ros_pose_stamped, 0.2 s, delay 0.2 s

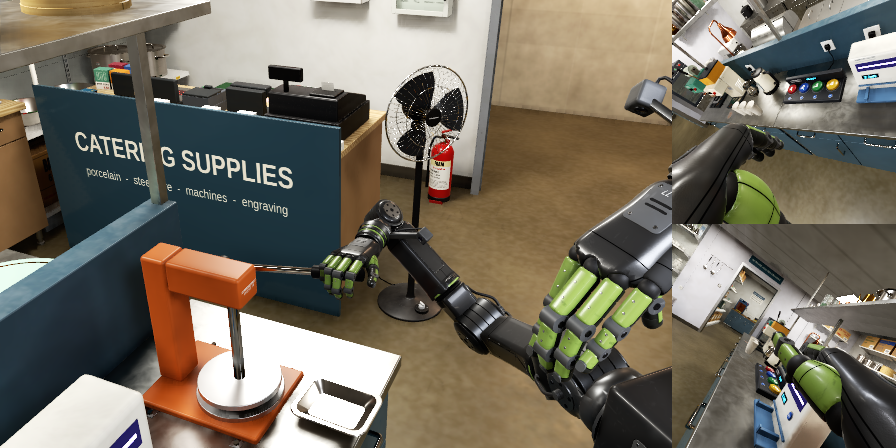R 274 -576 291, 45 48 -75, 59 47 66, 0, tips 64 96 80, 24 80 105, 5 85 111, -14 78 106, -32 69 91. L 292 -6 643, 0 0 -100, -100 0 0, 96, tips 15 12 123, 21 -106 124, 4 -106 125, -13 -107 122, -28 -104 102. Camera 653 301 970, -33 -82 -47, -93 37 0
right_pose: {position: {x: 0.2739, y: -0.5761, z: 0.2909}, orientation: {x: 0.391, y: 0.850, z: 0.335, w: 0.110}}
right_gripper: {position: 0.0000}
right_thumb: {thumb_x: 0.0644, thumb_y: 0.0955, thumb_z: 0.0799}
right_index: {index_x: 0.0236, index_y: 0.0805, index_z: 0.1050}
right_middle: {middle_x: 0.0048, middle_y: 0.0846, middle_z: 0.1112}
right_ring: {ring_x: -0.0135, ring_y: 0.0783, ring_z: 0.1058}
right_little: {little_x: -0.0315, little_y: 0.0686, little_z: 0.0907}
left_pose: {position: {x: 0.2918, y: -0.0056, z: 0.6432}, orientation: {x: -0.708, y: 0.707, z: 0.000, w: 0.001}}
left_gripper: {position: 0.0960}
left_thumb: {thumb_x: 0.0150, thumb_y: 0.0120, thumb_z: 0.1231}
left_index: {index_x: 0.0211, index_y: -0.1056, index_z: 0.1242}
left_middle: {middle_x: 0.0040, middle_y: -0.1062, middle_z: 0.1253}
left_ring: {ring_x: -0.0126, ring_y: -0.1069, ring_z: 0.1215}
left_little: {little_x: -0.0282, little_y: -0.1044, little_z: 0.1022}

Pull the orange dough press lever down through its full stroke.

right_pose: {position: {x: 0.2759, y: -0.5775, z: 0.2739}, orientation: {x: 0.405, y: 0.849, z: 0.322, w: 0.109}}
right_thumb: {thumb_x: 0.0560, thumb_y: 0.0990, thumb_z: 0.0804}
right_index: {index_x: 0.0238, index_y: 0.0787, index_z: 0.1050}
right_middle: {middle_x: 0.0047, middle_y: 0.0845, middle_z: 0.1112}
right_ring: {ring_x: -0.0135, ring_y: 0.0782, ring_z: 0.1058}
right_little: {little_x: -0.0316, little_y: 0.0641, little_z: 0.0896}
left_pose: {position: {x: 0.2928, y: -0.0060, z: 0.6430}, orientation: {x: -0.707, y: 0.707, z: 0.000, w: 0.000}}
